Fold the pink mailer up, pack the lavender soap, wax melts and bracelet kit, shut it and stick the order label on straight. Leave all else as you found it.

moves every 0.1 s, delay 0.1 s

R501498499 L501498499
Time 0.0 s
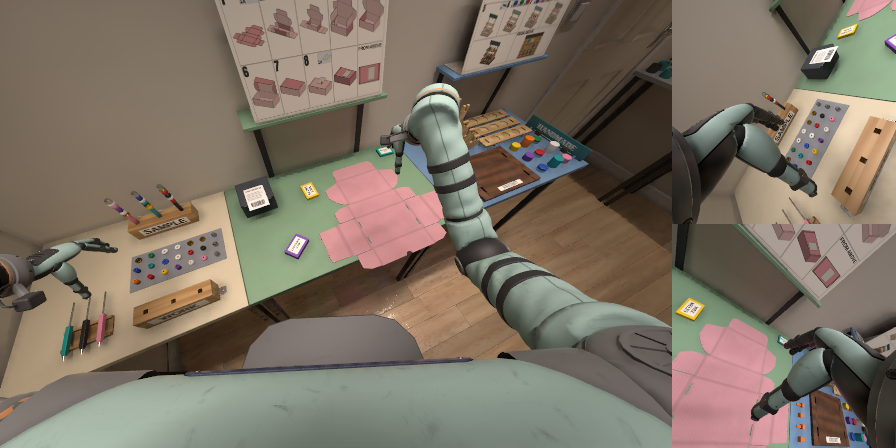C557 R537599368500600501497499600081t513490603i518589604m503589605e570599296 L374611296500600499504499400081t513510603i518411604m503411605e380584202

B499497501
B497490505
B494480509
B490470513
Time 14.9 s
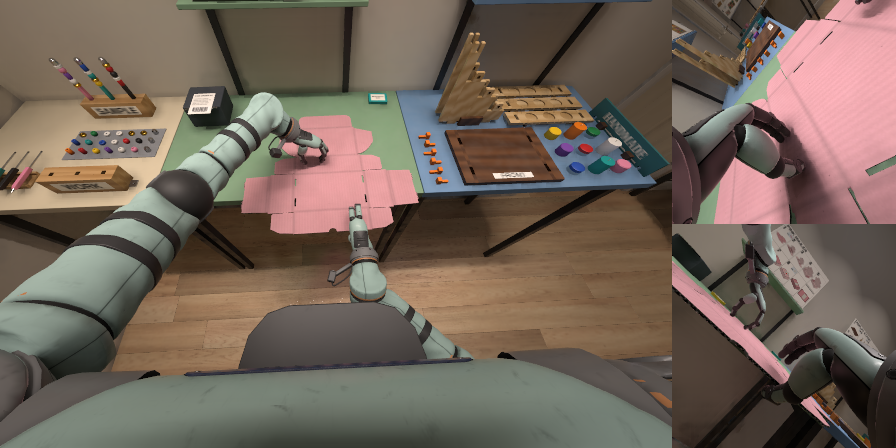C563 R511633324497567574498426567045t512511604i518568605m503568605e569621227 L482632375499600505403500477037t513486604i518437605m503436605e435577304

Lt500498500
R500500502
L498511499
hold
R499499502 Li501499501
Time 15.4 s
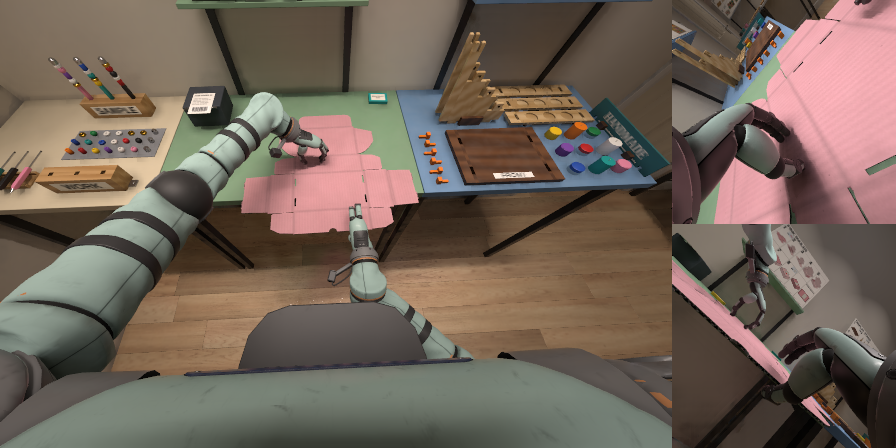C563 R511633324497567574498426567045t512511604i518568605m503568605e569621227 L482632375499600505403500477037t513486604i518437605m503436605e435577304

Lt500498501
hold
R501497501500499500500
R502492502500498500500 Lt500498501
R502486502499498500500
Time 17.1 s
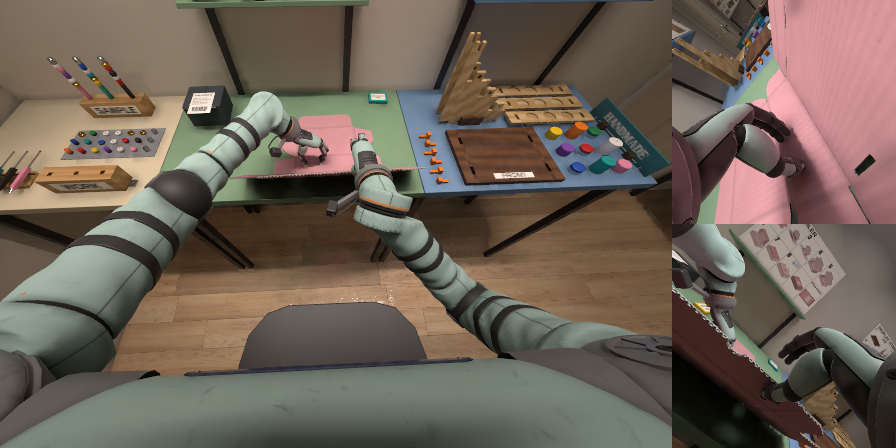C563 R511598337496581559495441581044t513511605i518568605m503568605e567616264 L482631375499600504403500477036t513485605i518436605m503436605e435577304

R502533473507500501500t500503499e525507465
R500541474507500501500e528503466
R498547478508500500500e524500469
R499548482508500500500e519499475
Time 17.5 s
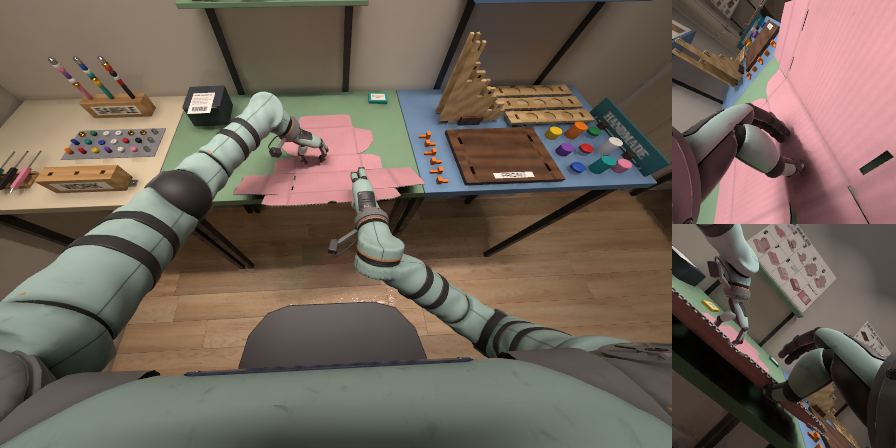C563 R511614328496574567496433574042t513513604i518568605m503568605e578618250 L482632375499600504403500477036t513485605i518436605m503436605e435577304

R501546487507499501500t500499500e515499482
R501538492505499501500t500498500e510499489
R502526497503500500500
R501515500502500500500t500498500
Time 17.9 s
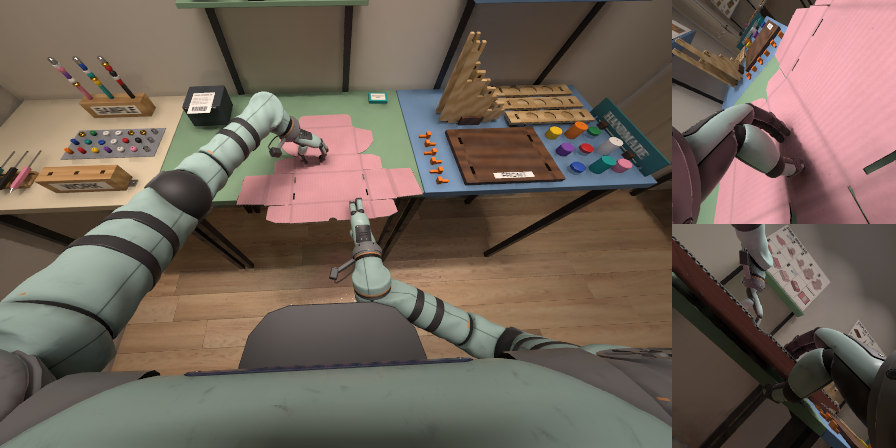C563 R511630324495568573496427568043t513512604i518568605m503568605e582618244 L482631375499600505403500477036t513485605i518436605m503436605e435577304

R500506501 Li500499501
hold
hold
R500499502 L498498496t500499500i500496501m500498500
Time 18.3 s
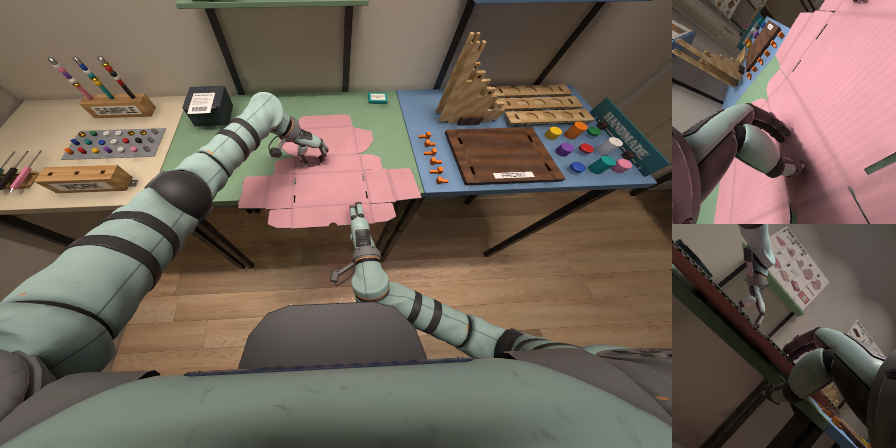C563 R511632324495567574496426567044t513511604i518568605m503568605e582618244 L482631375499600504403500477036t512485605i517436606m503436605e435577304

R500498502 L499486491499500500500t500501500
L505486476498500500500i501497500
L509496459497499499500t500502500i500500499
L508506460i500501499
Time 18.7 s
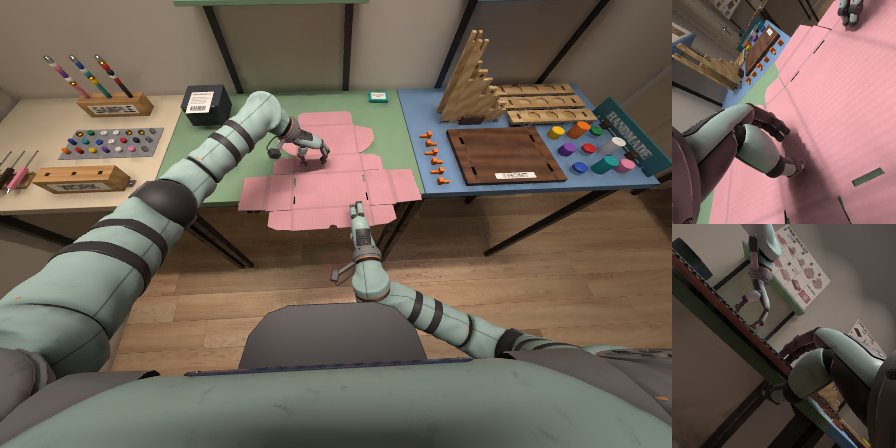C563 R512631323495568574496426567044t513511604i518568605m503568605e583618242 L484628364499600502403499477040t513486605i518433606m503434605e424583297

L505512474498500499500t500501500
L502515488i500501500
R500499501 L501514497
R501492501 L499513499t502500500
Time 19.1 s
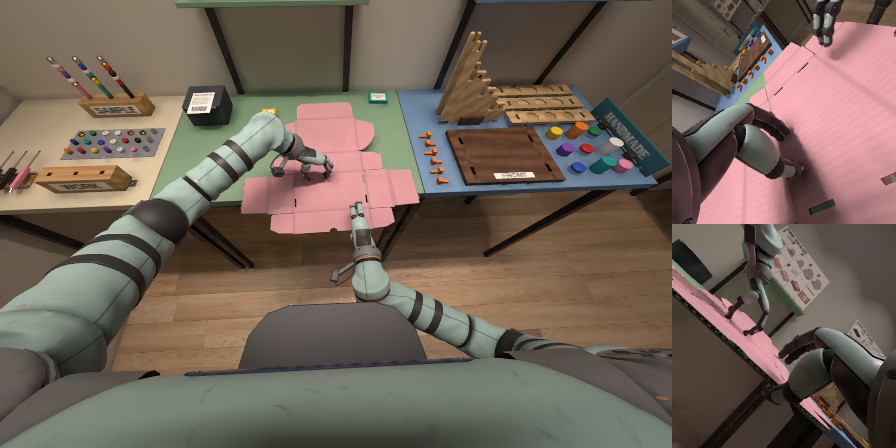C563 R511631324495567574496426567045t513510604i518568605m503568605e582618243 L486632359500600501403500477040t511488604i518435605m503435605e422586296

R501485503498500500500
R500481507496500499500 Lt503499500
R500480510494499499500t499503501 Lm500499500
R500482513491498499500t499505501 Lt504499501
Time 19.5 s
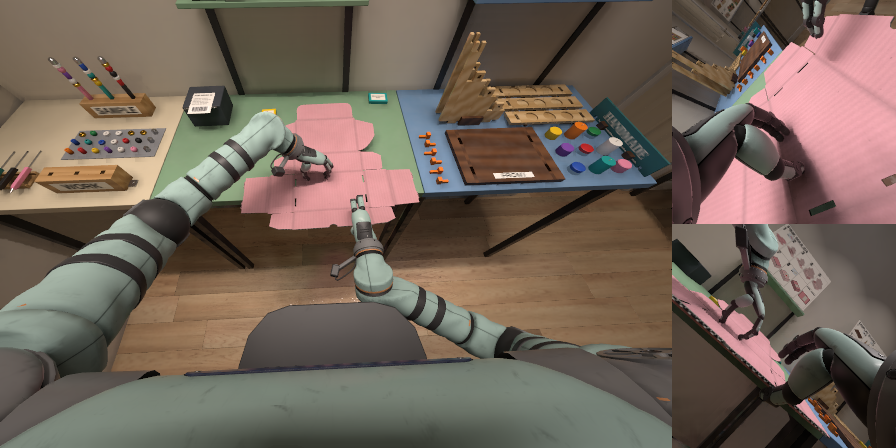C563 R512624326495573569495431572049t513506605i518568605m503568605e582618246 L486632359500600500403500477040t511488604i518435605m503435605e422586296

R499484516490496499500t499507501e499497521 Li500499500
R499486518489495499500t499508500 L499513498t504499501
R499487520488496499500t499509500 Lt505499501i501500500
R499488521488496498500t499510499 Lm500499501
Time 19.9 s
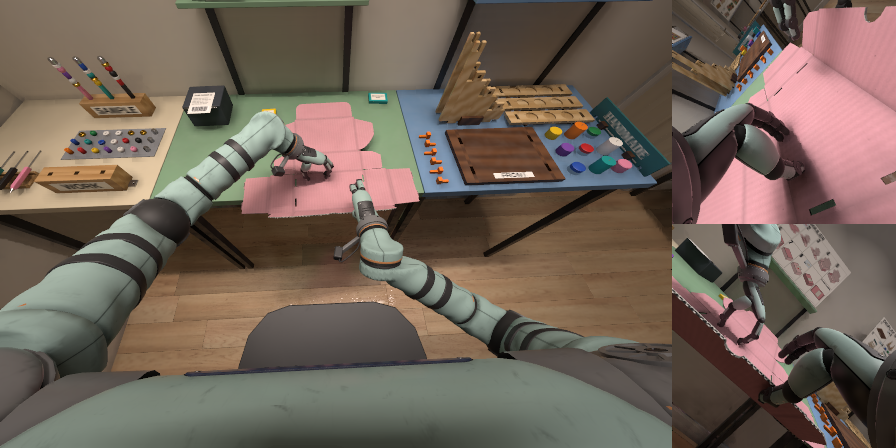C563 R511619332493582557490443581050t513506605i518568605m503568605e580617254 L485632359499600500403500477040t511488604i517434605m503435605e422586296

R499490522489496498500t499512499
R501493523490497498500t499512499 Lt506498501i501500501
R502496523491497499500t499512499e497491525
R502500521491497499500t499512499e498491524
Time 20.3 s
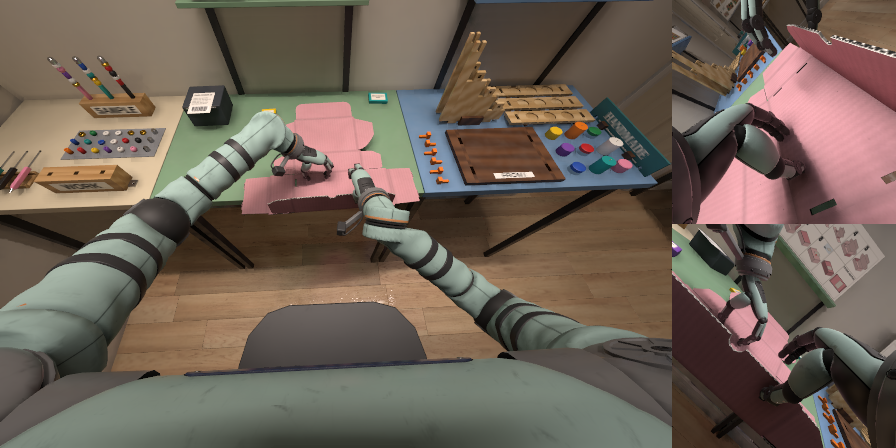C563 R511617342492591542484458589045t513510605i518568605m503568605e578614265 L486632359500600501403500477040t511487604i517434605m503434605e422586296

R501504520491498498500e497492521
R500508520492499498500 Lt506498501
R499510520494500499500t498508499 Lt507498501
R499509515497500499500 Lm500498501
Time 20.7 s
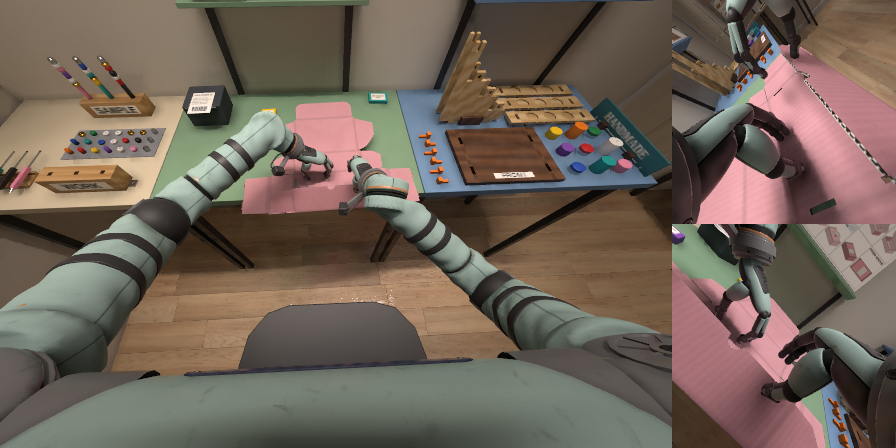C563 R511621349493595531481468593043t513513604i518568605m503568605e576611272 L486631359499600501403500477040t511487605i517434606m503434605e422586296

R500506510
R501506507500500500500t498507499 L499514498i501500500
R501508507 L499514498499500500500t508499500
hold
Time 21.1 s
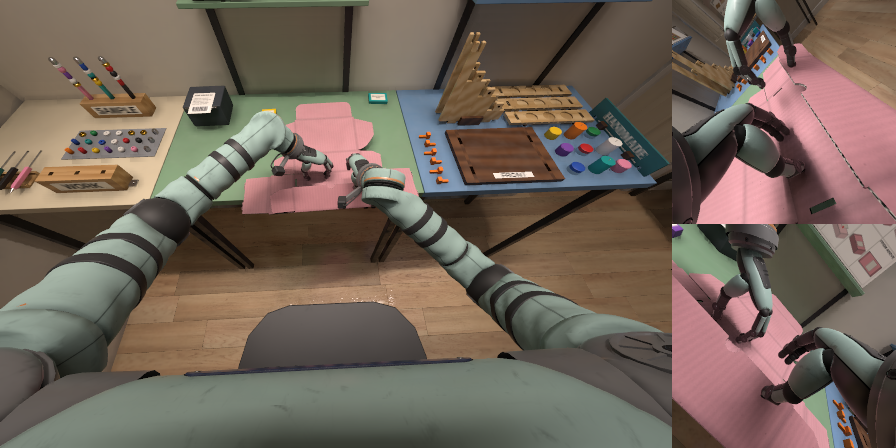C563 R511621351493595531481469593045t512510604i518568605m503568605e575610275 L485632360499600501403499477040t511486605i518434605m503434605e422586297

R502506504t499510499
R503499496 Li501501500
R503491488 Lt509499500
R502489481
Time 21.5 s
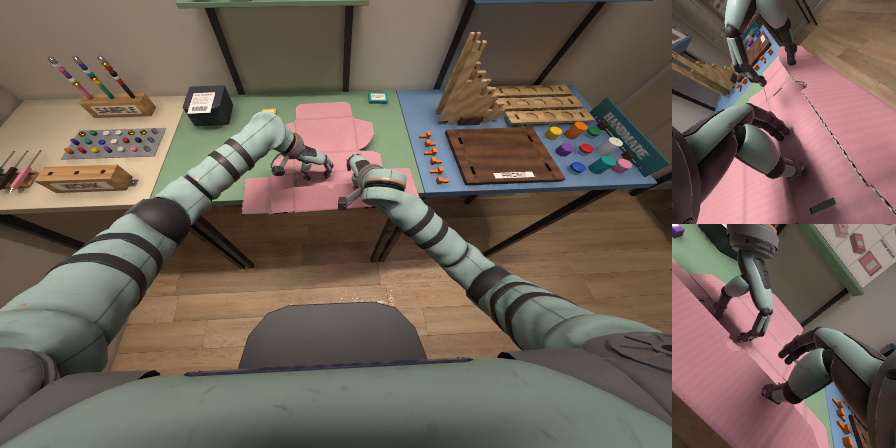C563 R511619346493595531481468593039t512516604i518568605m503568605e575611272 L486631359499600501403499477040t512487604i518434605m504435605e422586296

R502493475
R503499473499501500500t500502500e503507482 Lm500498501
R505502473497502499500t500499501e502507482 Lt509498501
R515490479494504498500t501497501
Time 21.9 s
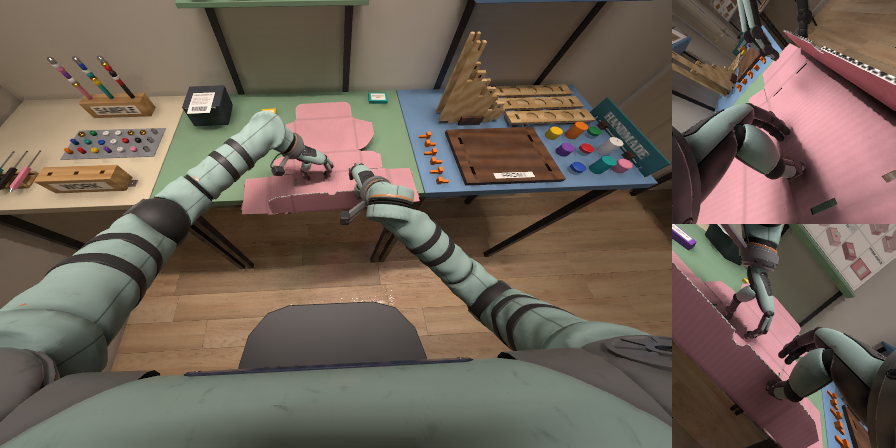C563 R514618335495596528483471594037t512518604i518568605m503568605e576614264 L485631359499600501403500477040t512487604i518434605m504435605e422586296

R525478485490505498500t501495501
R532488492489506498500t501494501
R534506496491506498500 Lm499498501
R523522499495504499500t500497500 Li500500501
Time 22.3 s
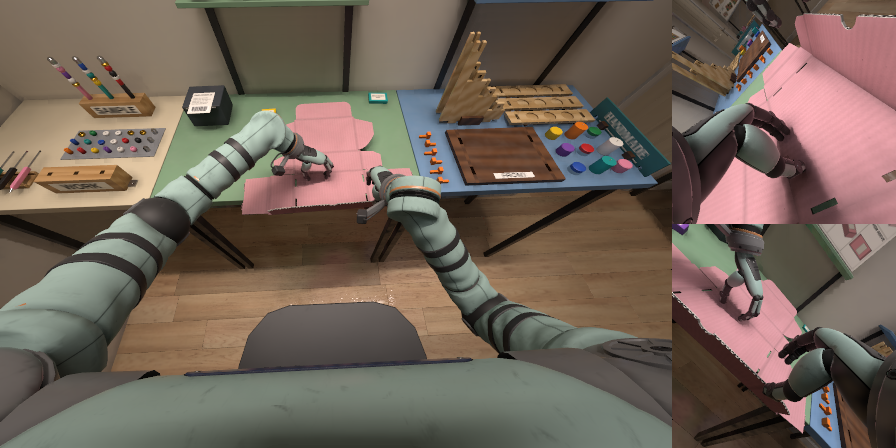C563 R526614331498599517489483598042t512513605i518568605m503568605e575617260 L486631359499600500403499477040t512487605i518434605m504435605e422586296

R510532500e521498488
R504535501e520497489 Li499500501
R502533502e514498490 Li499500500
R501520501e507499494 Lt510498500
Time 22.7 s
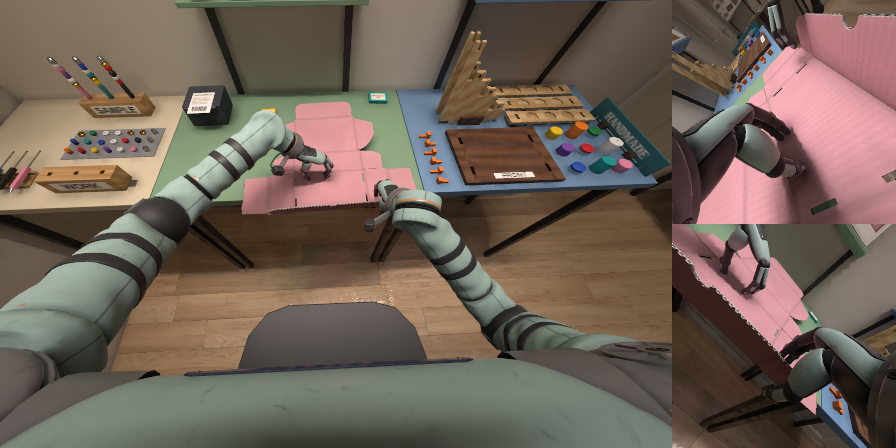C563 R529629331498599515491485598044t512511605i518568605m503568605e582616255 L485631359500600500403500477040t512487605i518435606m503434605e422586296

Re503499498
hold
hold
Lt510498499
hold
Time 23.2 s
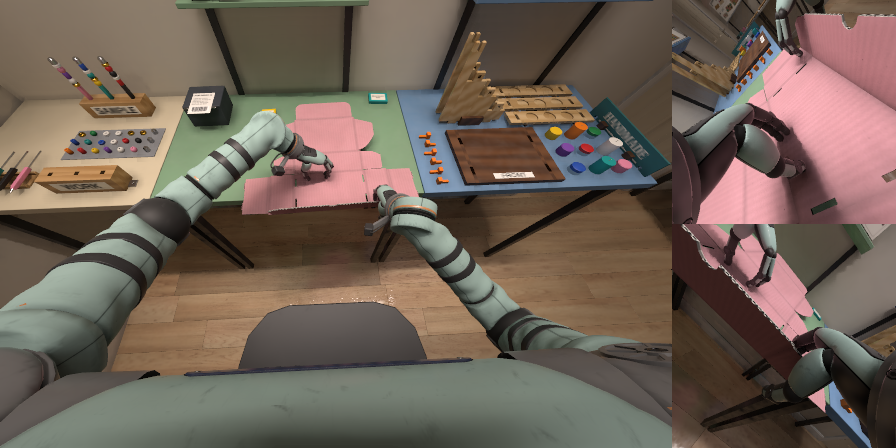C563 R529631331498599515491485598044t512511605i518568605m503568605e583616254 L486632359499600500403500477040t513487604i518435605m503435605e422586296

hold
R500499499
Lt506498500m501497501
Lt505498501
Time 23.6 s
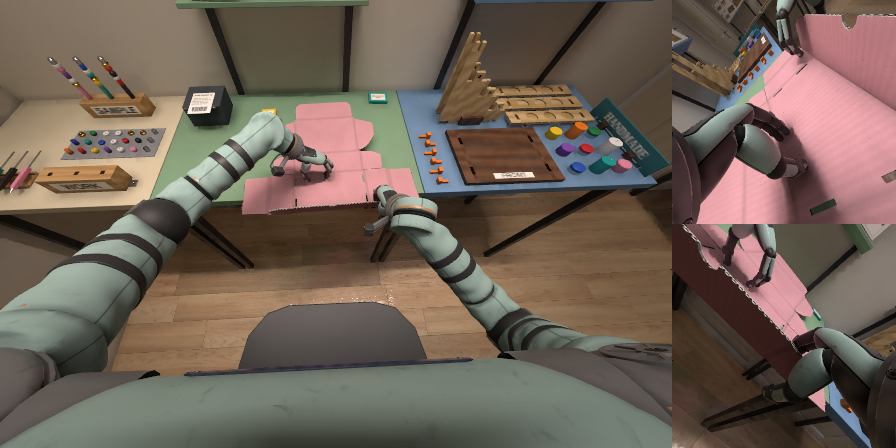C563 R529631331498599515491485598044t512511605i518568605m503568605e583616254 L486632359500600501403501477040t516487604i518435605m503434605e422586296

hold
Lt504498501
R502499504 Lt503499501
R507497511500498500500
R510497516 Lt502499501
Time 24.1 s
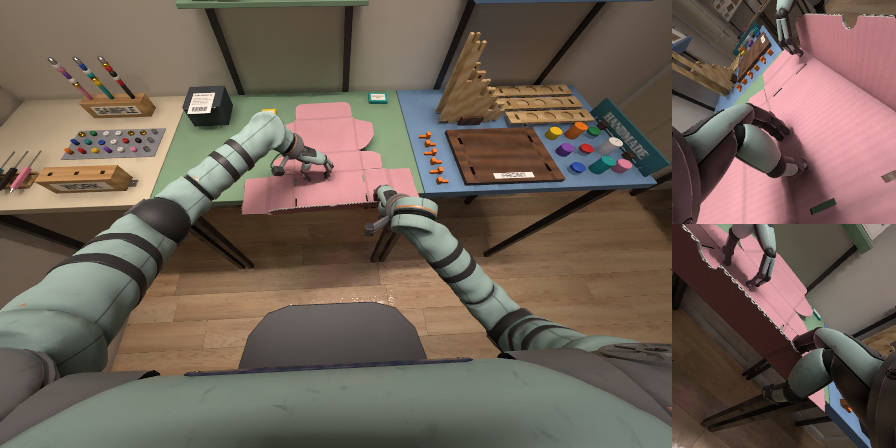C563 R530630332498599515490485598044t512511605i518568605m503568605e585615256 L485632359500600500403500477040t516486604i518434605m503434605e422586296

R510498518500498500500
R507498518500497500500 Lt501500500m501498501
R504498519
R500498519500498500500 Lt500500501
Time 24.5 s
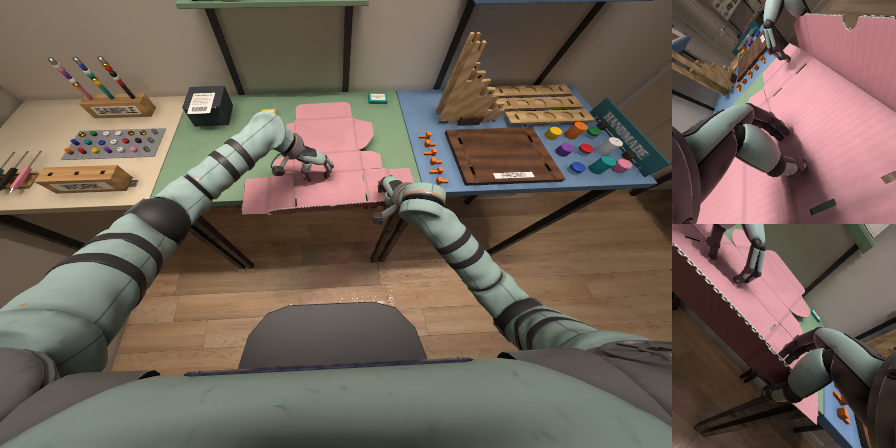C563 R533630341497599515486485598044t512511605i518568605m503568605e587612261 L485632359499600500403499477040t515487605i517435605m504434605e422586296

R496498519 Li500499500
R493499518499498500500 Lt499500500
R491499517497498499500 Lt499500500
R488499515496498499500t501501500 Lt498500500m500499501
